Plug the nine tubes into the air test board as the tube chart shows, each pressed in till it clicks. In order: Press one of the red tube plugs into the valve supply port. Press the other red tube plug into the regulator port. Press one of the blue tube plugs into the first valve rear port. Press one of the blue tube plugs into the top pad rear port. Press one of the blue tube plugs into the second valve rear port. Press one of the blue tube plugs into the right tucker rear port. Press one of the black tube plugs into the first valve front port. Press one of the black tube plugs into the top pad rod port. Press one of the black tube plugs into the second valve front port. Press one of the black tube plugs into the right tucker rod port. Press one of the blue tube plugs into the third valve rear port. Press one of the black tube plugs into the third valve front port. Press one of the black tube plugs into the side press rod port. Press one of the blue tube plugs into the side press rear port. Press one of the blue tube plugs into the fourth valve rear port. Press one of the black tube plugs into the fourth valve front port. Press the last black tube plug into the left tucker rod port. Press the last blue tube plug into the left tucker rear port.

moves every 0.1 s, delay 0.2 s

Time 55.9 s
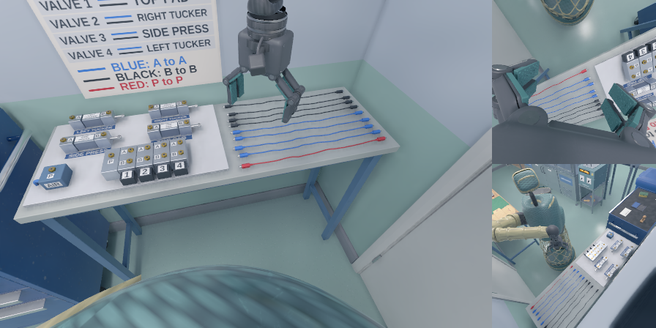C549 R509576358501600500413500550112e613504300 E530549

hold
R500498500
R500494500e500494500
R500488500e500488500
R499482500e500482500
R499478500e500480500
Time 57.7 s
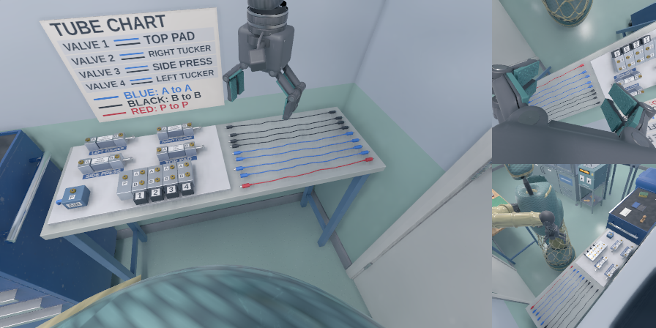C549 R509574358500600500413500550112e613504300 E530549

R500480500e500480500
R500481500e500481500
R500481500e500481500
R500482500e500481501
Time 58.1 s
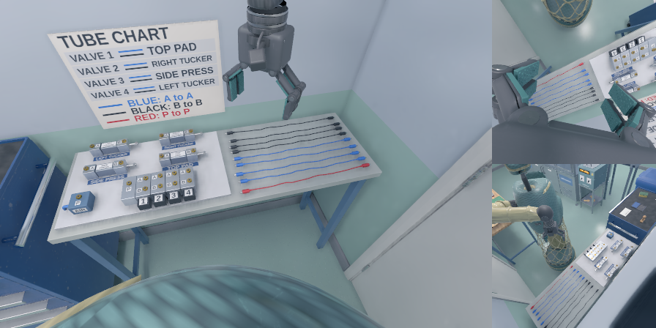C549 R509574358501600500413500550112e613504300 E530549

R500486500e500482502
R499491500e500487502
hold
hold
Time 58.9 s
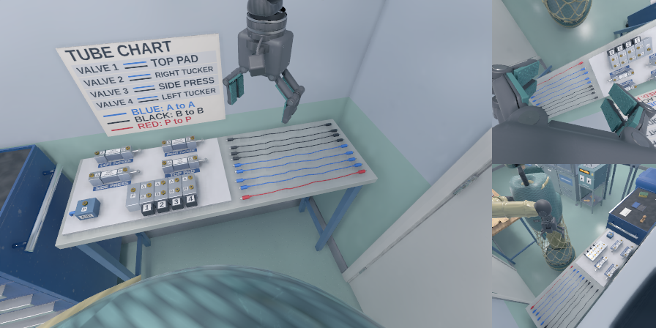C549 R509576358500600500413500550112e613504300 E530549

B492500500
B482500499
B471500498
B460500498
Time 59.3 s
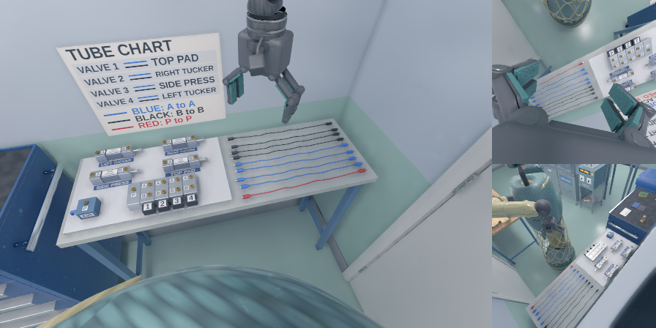C549 R509576358500600500413500550112e613504300 E530549

B451500498
B444500498
B439500497
B435500497
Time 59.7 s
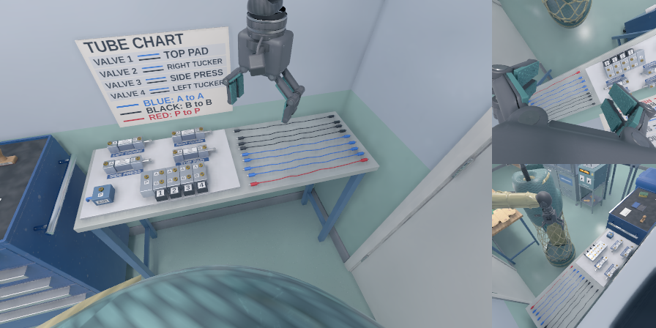C549 R509576358500600500413500550112e613504300 E530549

B433500496
B434500496
B438500497
B443500497
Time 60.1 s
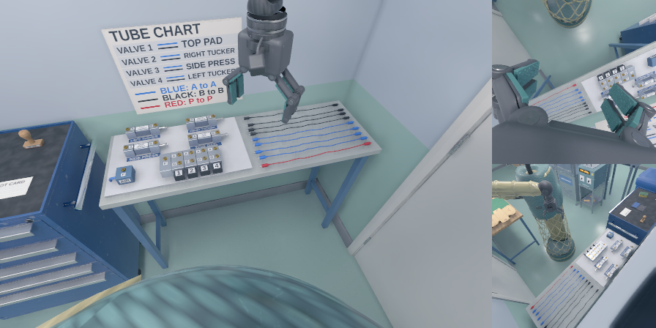C549 R509576358500600500413500550112e615504304 E530549

B450500497
B458500498
B468500499
B480500499
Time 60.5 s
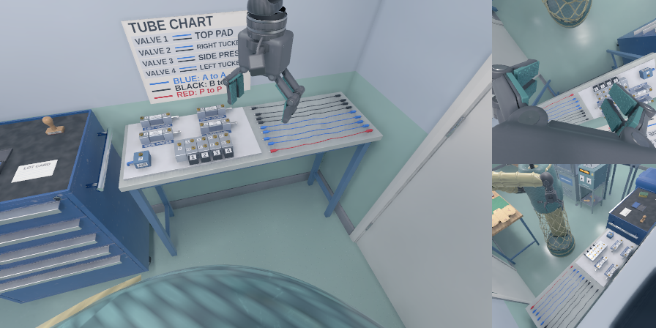C549 R509576358501600501413500550112e614504303 E530549

B492500500
B499500506
B500500517
B500500530
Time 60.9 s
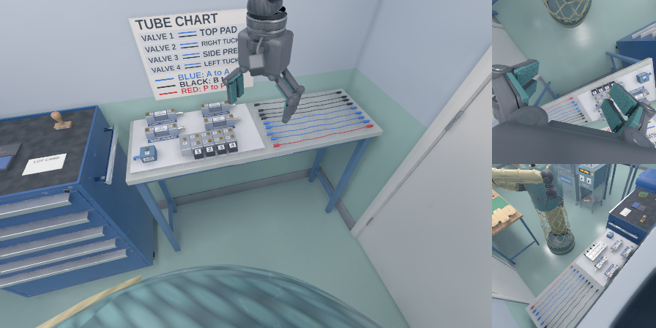C549 R509576358501600501413500550112e613504301 E530549

B500500541
B500500550
R499501501 B500500559
R499500501 B500500567
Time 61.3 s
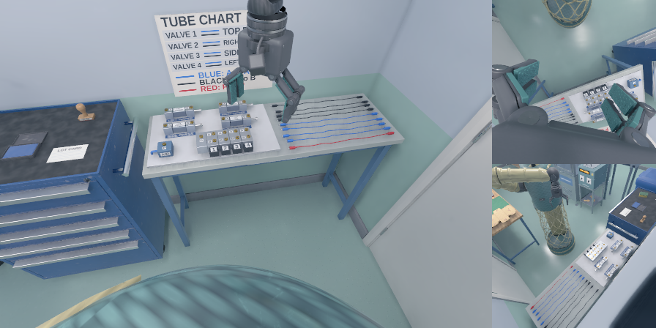C549 R509576358500600500413500550112e613504301 E530549

B499500572
B499500576
B499500579
R500500500 B499500578
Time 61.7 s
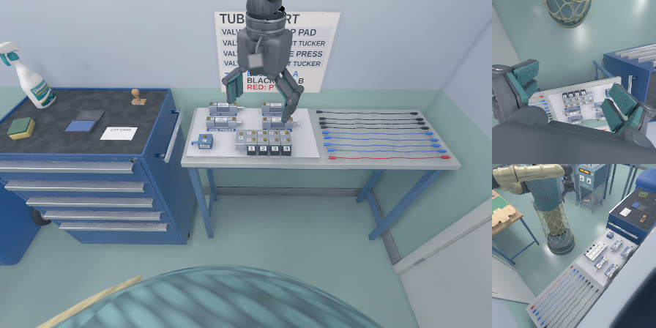C549 R508576358500600500413500550112e615504297 E530549

B498500575
B498500573
B499500566
B500500559
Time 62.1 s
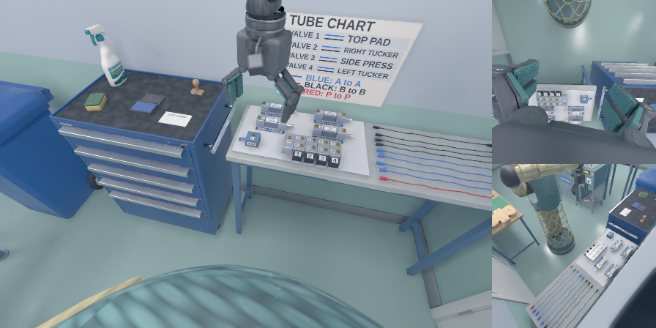C549 R508576358501600500413500550112e615504297 E530549

B499500550
B499500540
R500499498 B500500528
R501499499 B500500516
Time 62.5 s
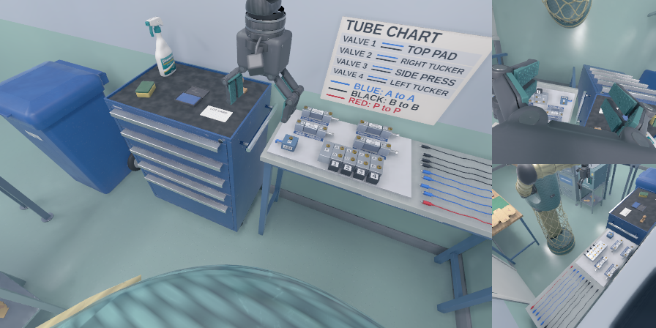C549 R508576358501600500413500550112e614504299 E530549

R503500500 B502500506
B509500500
B519500499
B530500499
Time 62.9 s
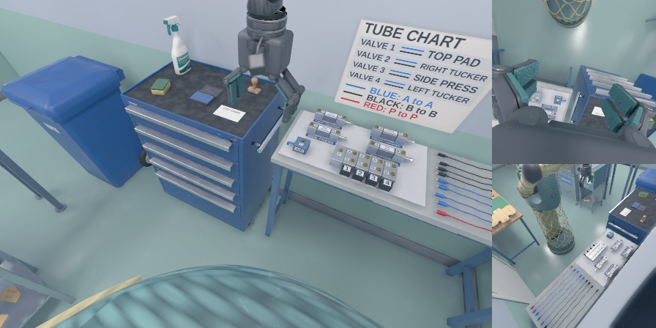C549 R509576358501600501413500550112e613504300 E530549

B541500499
B549500499
B554500499
B558500499
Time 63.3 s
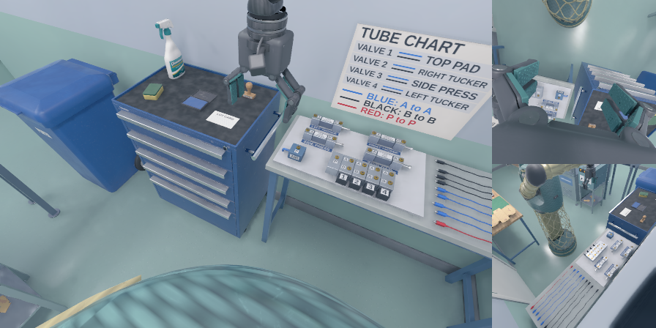C549 R509576358501600501413500550112e613504300 E530549

B560500500
B559500500
B554500499
B548500499
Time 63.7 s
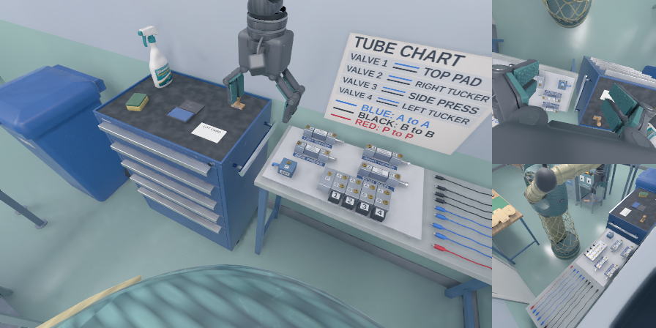C549 R509576358500600500413500550112e613504300 E530549

B539500500
B529500500
B518500500
hold
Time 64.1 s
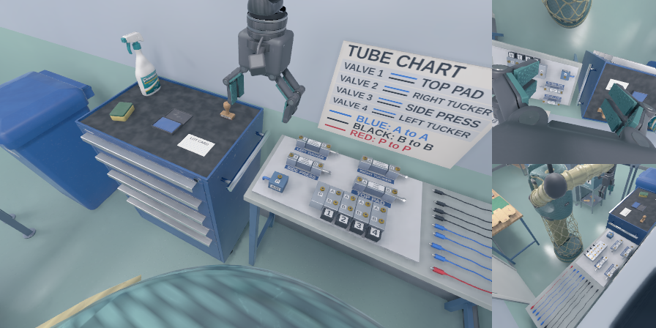C549 R509576358500600500413500550112e612504298 E530549

hold
hold
hold
hold
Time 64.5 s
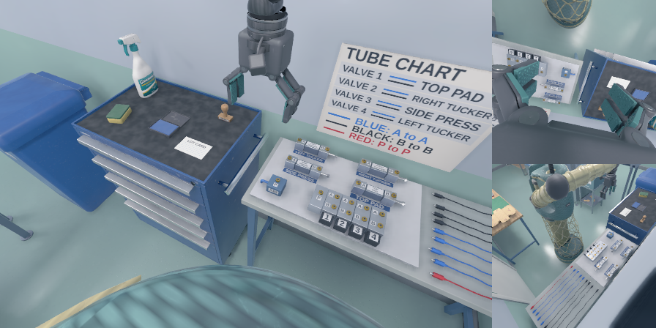C549 R509576358500600500413500550112e613504301 E530549

E496500
E478499
E447498
E413496
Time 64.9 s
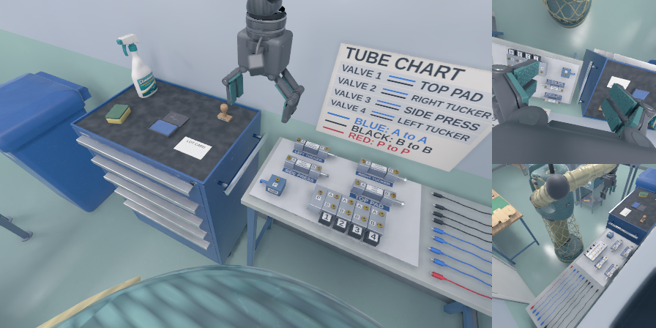C549 R506576358500600500412500548112e612504303 E528549

E387495
E374494
E377495
E396496
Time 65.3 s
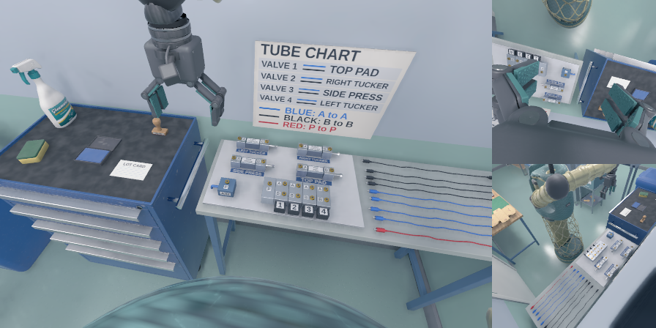C548 R463576352500600501401500514112e581504337 E508548

E429497
hold
hold
hold
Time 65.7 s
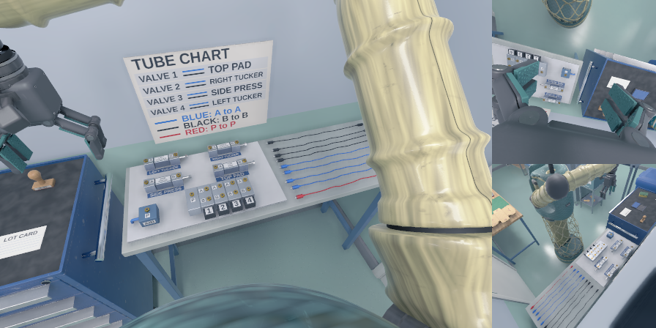C547 R416576325500600501404500471112e530504361 E483547

hold
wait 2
R500501501500501501500
R503506511500504504500
R506513523501508508500
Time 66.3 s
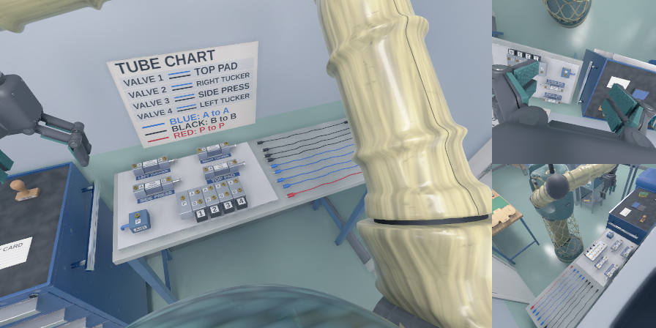C547 R415576324500600501405500469112e528505362 E482547

R509521536501512513500
R512526543500515516496
R514530548499517518500
R516533549498519520492
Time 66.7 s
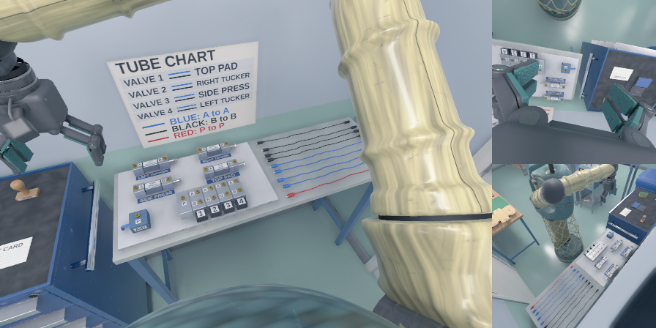C547 R417583335486599503402486483112e543510368 E482547

R518534548496521521500
R521533546495522521492
R524533544493521521500
R526533541491521521492e561546506
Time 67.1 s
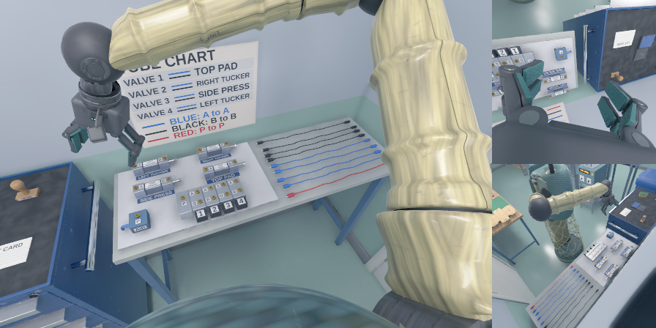C547 R424598356459591506410459513099e567524374 E482547

R530533538490521521500e564554503
R533532535489519522493
R536531532488518522500
R538529529488517521494
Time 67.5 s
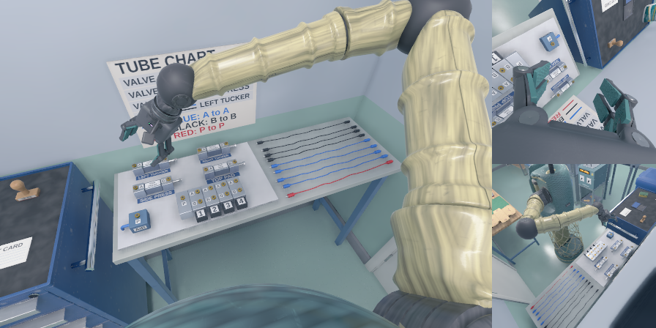C547 R434610371438578511431440541087e587539376 E482547

R539525525489515520500e563562478
R539521522489514520495
R538518519490512519500
R538515517491510517495
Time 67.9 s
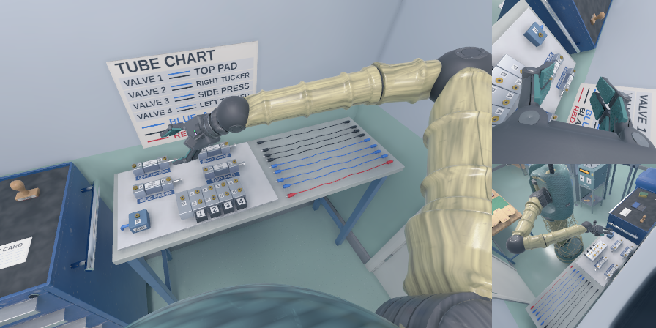C547 R452623385419556517469433568072e620570367 E482547

R537513514492508516500
R536511512493507516496
R536509510493507515500
R536508509494506514495
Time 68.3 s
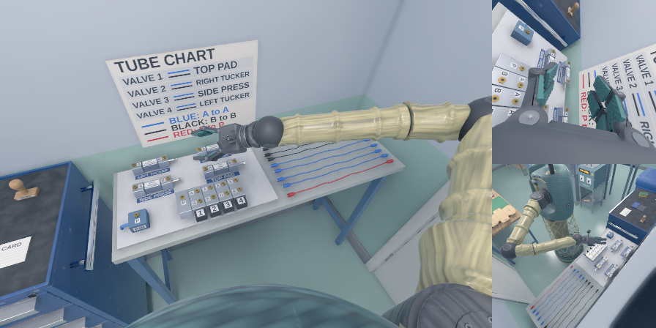C547 R467628391411539523492438578065e634582356 E482547

R535506507494504514500
R535504506495503513494
R539504506495503514500
R546505505494502515491
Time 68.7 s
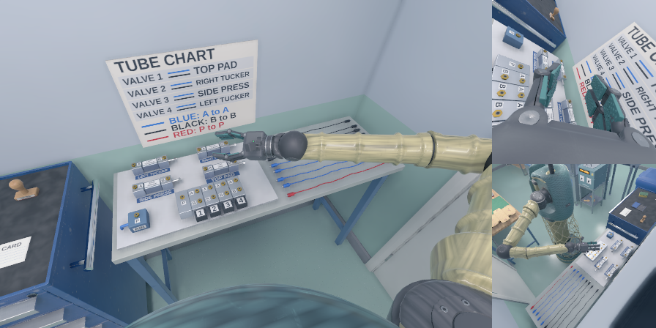C547 R484632395406521527513448584053e650596338 E482547

R553506502494499516500
R558506499494496516492
R559511495493492514500
R558516492493487510496
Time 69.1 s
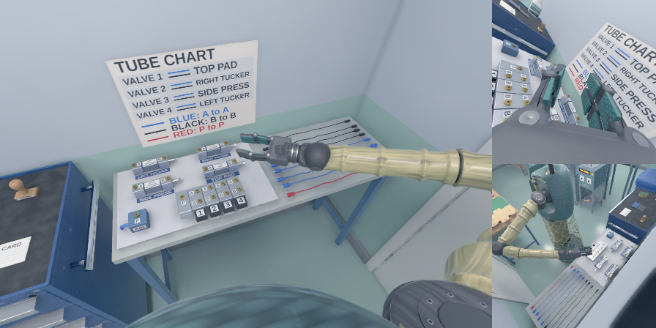C547 R502634397404505528523458588041e659595327 E482547

R553526489492483502500
R547535488491480495500
R541541491491480489500
R535543496491481484500
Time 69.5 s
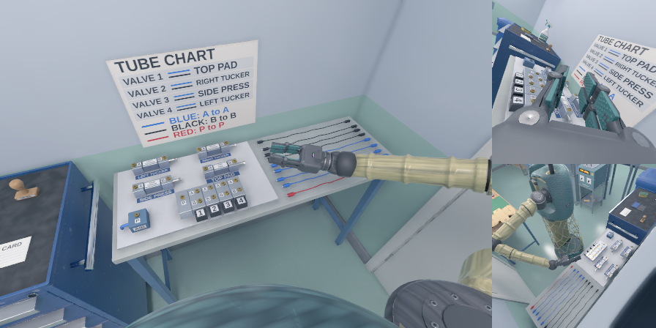C547 R527641393401494511512471595030e665588318 E482547

R530542500492484481500
R525538503494487481500
R520531503495490483500
R515524504496493486500
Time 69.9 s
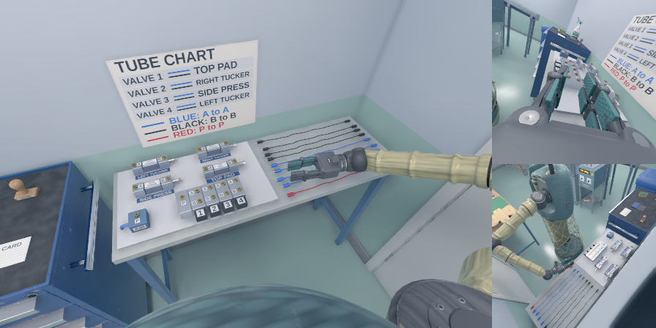C547 R544660390402515484482486597030e664588319 E482547

R510518503498495489500e495503507
R507513503499496492500e496504505
R505510501499497494500
R503505501499498496500
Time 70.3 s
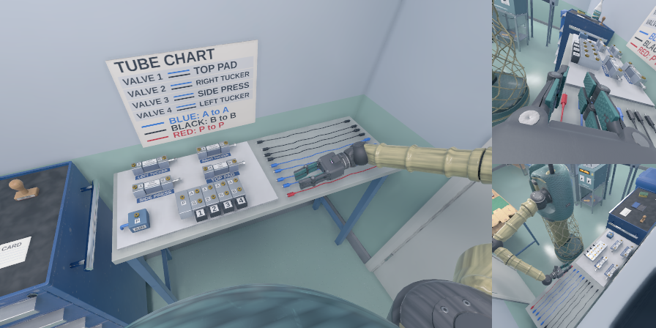C547 R552671392410532472470497595030e662589323 E482547

R501502500
hold
hold
hold
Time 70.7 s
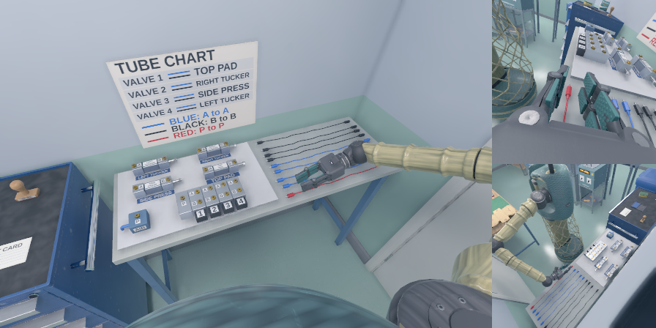C547 R554675392413537469467500594030e661590325 E482547

hold
R499499500
R498499500
hold
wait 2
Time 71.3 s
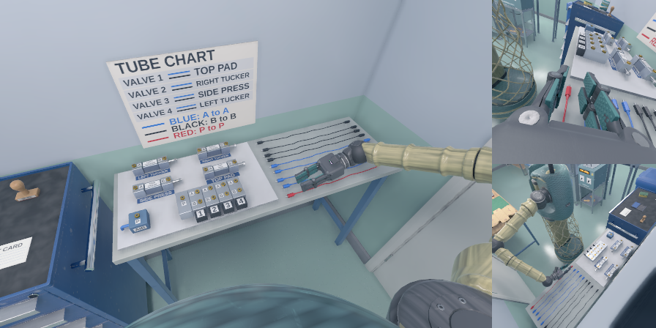C547 R553675392413537469467500594030e661590325 E482547

R492509498500499500500
R486519496
R485521496500499500500
R489518496
R493515497
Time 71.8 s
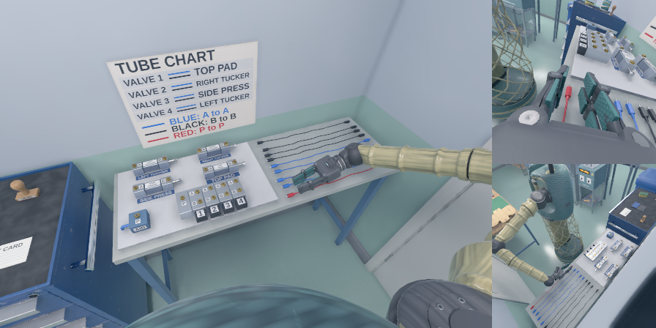C547 R550679391413537468466500594030e659592327 E482547

R496512498
R497507499
hold
R499501499500500499497
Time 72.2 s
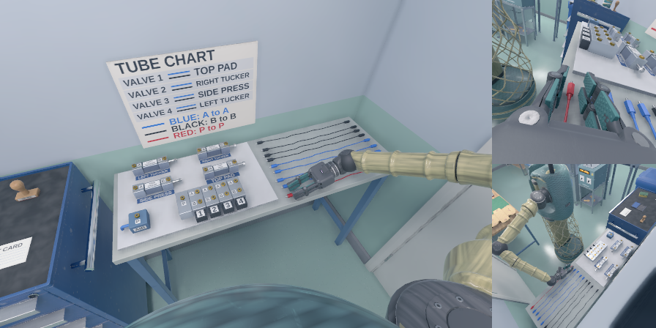C547 R547686390413537468465500594030e656595331 E482547

R499501499500500499470
hold
R500501499
hold
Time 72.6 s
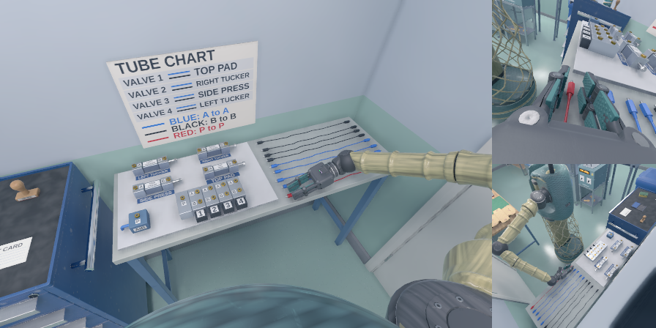C547 R547686390413538468465500594014e656595331 E482547

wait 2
R497488498501499499500
R492475495503499498500
R476473488509497493500
R459480479514495489500e503489498
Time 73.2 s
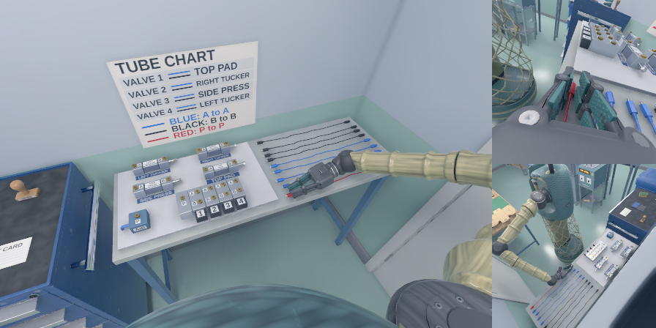C547 R547685390413538467465500594014e657594330 E482547

R448487475517495485500e497493505
R445491474519495484500
R447492475519495485500
R451493476518495486500
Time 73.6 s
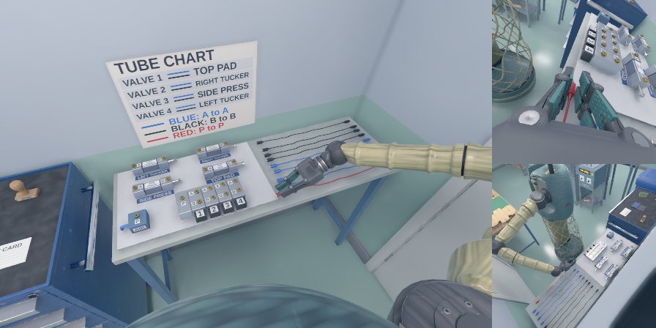C547 R531676382422556471458489590014e657589330 E482547

R454493478518493486500e474489533
R453493478518491485500e465488541
R453494478518488485500e456489546
R452494479519485485500e446488550
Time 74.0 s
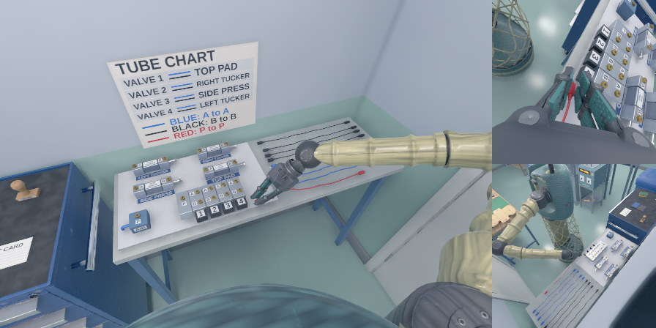C547 R509673372438577484447474581014e649584342 E482547

R455495480520481485500e438487550
R459495483519477485500e433485548
R463496484517476486500
R465496485517475486500
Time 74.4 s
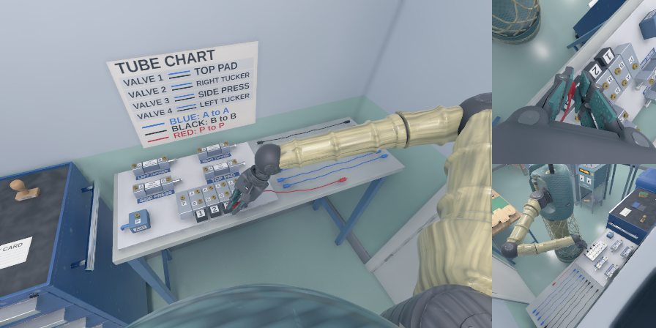C547 R489670363459591497425468558014e627579362 E482547

R466496485517475486500
R467496485516476486500e423480526
R466496487516476486500e423480521
R465495490516476487500e422479515
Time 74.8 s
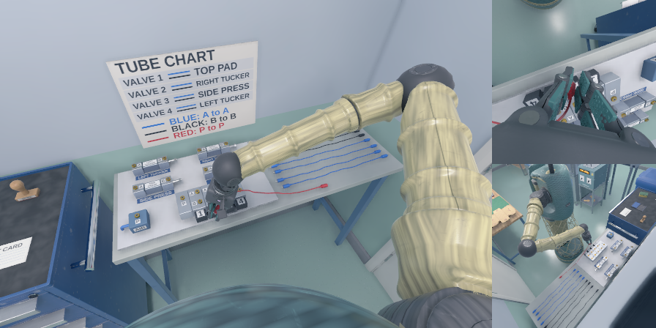C547 R474669357478597510404476518014e596571378 E482547

R465494501514479489500
R466494520512483493500
R472494532508488497500e475487500
R480495533505493500500e490494499
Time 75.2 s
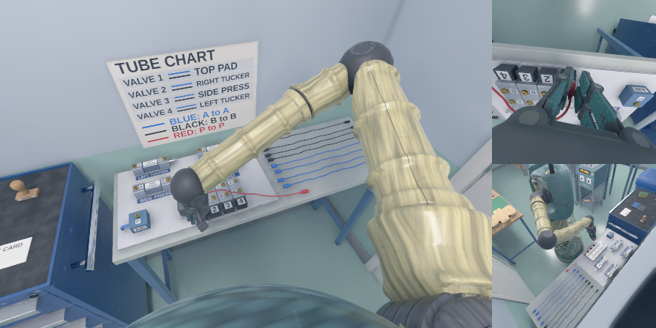C547 R459667353490596527402495480014e564562385 E482547

R487496528503496501500e500497500
R490497521502497501500e501499500
R492497515502498501500
R495499510
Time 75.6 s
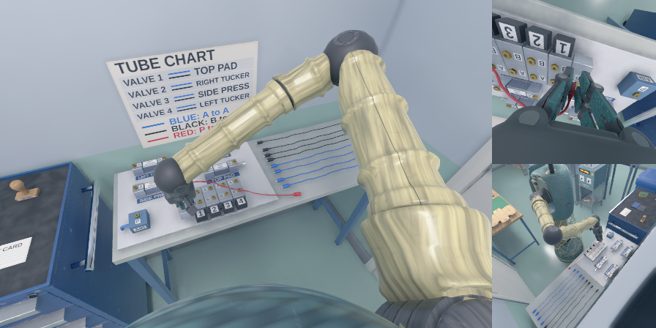C547 R448665368488593534406500467014e557558385 E482547

R498499506
hold
hold
hold
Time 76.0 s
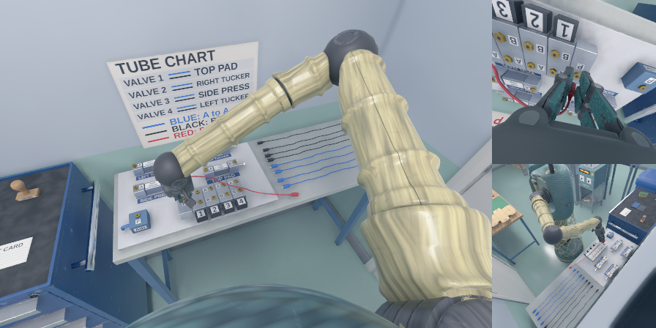C547 R447664372487593535406500466014e556557385 E482547

hold
hold
hold
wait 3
R496507500
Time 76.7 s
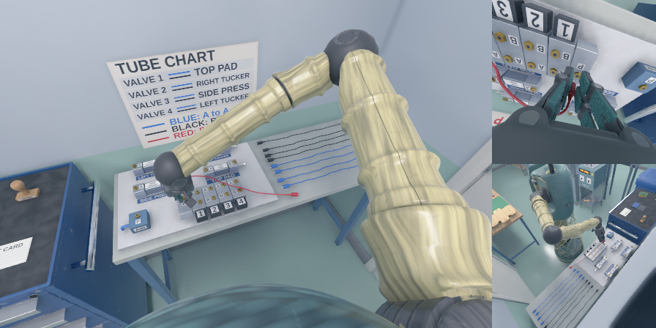C547 R447664372487593535406500466014e557557385 E482547

R493513500
R493514500
R496512500
R499510500e498510501
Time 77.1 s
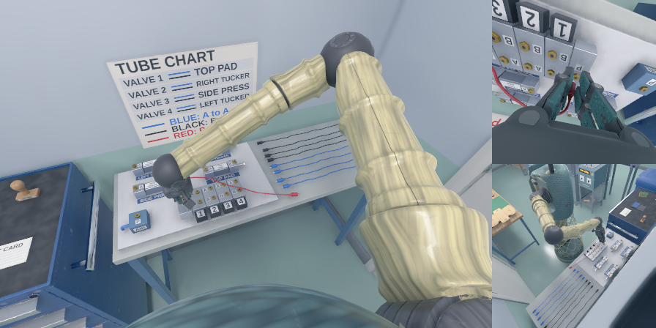C547 R445667372488593535406500466014e554559385 E482547

R500509500
R500511500
R500513500
R500512500
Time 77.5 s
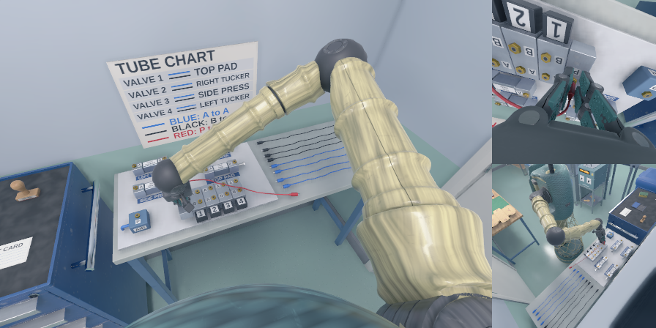C547 R444671372487592536406500466014e552562386 E482547

hold
hold
hold
hold
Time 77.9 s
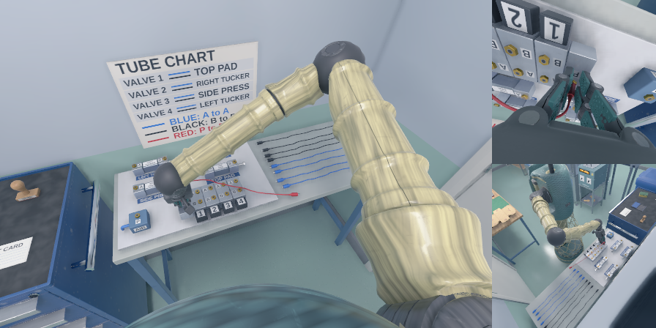C547 R444673372487592537406500466014e552563386 E482547

R500504499
R500501499498499499514
hold
R500500500
hold
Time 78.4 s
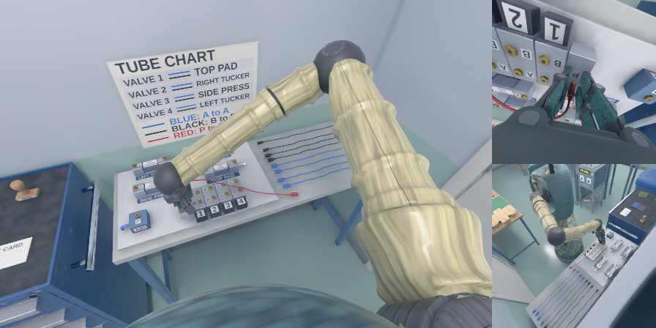C547 R444673372487592536406500465025e552563386 E482547

R500497499
R502487494
R506475488e508485498
R514464483499499497500e512476496
